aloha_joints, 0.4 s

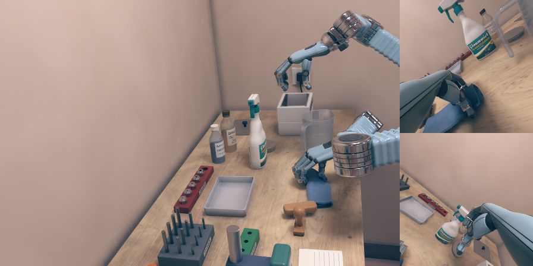R joints 122 61 -67 111 78 -92 77, 537 -42 300, 0 0 -100, 100 0 0, 58, tips 16 52 128, 25 126 127, 7 126 127, -11 127 123, -27 130 106. L joints 86 51 -79 138 39 -106 115, 479 74 16, 0 0 -100, -97 -24 0, 46, tips 16 -58 127, 25 -121 127, 7 -120 127, -11 -121 122, -27 -123 106. Torso joints 310. Camera 382 1293 714, 34 -86 -38, -94 -31 -13
[1.509, 0.896, -1.376, 2.405, 0.686, -1.856, 1.999, 0.43, 0.016, -0.058, 0.127, 0.025, -0.121, 0.127, 0.007, -0.120, 0.127, -0.011, -0.121, 0.122, -0.027, -0.123, 0.106, 2.124, 1.068, -1.171, 1.937, 1.361, -1.606, 1.338, 0.53, 0.016, 0.052, 0.128, 0.025, 0.126, 0.127, 0.007, 0.126, 0.127, -0.011, 0.127, 0.123, -0.027, 0.130, 0.106, 0.310]

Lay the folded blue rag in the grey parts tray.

[1.509, 0.896, -1.376, 2.403, 0.686, -1.855, 1.998, 0.13, 0.017, -0.080, 0.124, 0.024, -0.103, 0.126, 0.007, -0.109, 0.126, -0.011, -0.109, 0.122, -0.027, -0.111, 0.106, 2.124, 1.068, -1.172, 1.936, 1.361, -1.605, 1.338, 0.54, 0.017, 0.051, 0.128, 0.025, 0.126, 0.127, 0.007, 0.126, 0.127, -0.011, 0.127, 0.123, -0.027, 0.130, 0.107, 0.310]
